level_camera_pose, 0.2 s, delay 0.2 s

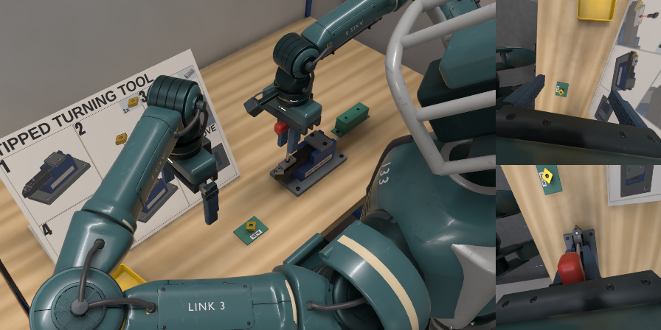R 85 650 653, 0 100 0, -70 1 72, 17. L -97 609 484, 0 100 0, -67 0 74, 110. Base. Camera 785, 0 74 67, 100 -1 0
R521662413500600500430501572017 L476652371500600500433500574110 B500500500

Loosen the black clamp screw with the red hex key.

R521662414500600500430501572000
